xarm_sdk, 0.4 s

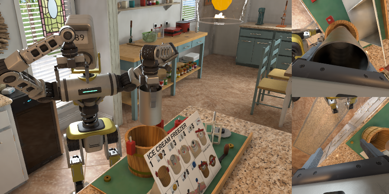R 267 -82 426, 0 0 -100, 0 100 0, 110. L 413 224 359, 0 0 -100, 99 -13 0, 99. Base. Camera 1357 -123 824, -86 30 -41, 33 94 0
right.set_servo_cartesian([267.3, -82.4, 426.4, -180.0, 0.0, 180.0])
right.set_gripper_position(850)
left.set_servo_cartesian([413.3, 223.5, 359.0, 179.9, -0.2, 82.6])
left.set_gripper_position(769)
base.move(0.0, 0.0, 0.0)

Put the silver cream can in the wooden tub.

right.set_servo_cartesian([267.0, -82.3, 426.3, -180.0, 0.0, 180.0])
left.set_servo_cartesian([422.4, 202.4, 323.9, 179.7, -0.1, 82.6])
left.set_gripper_position(691)
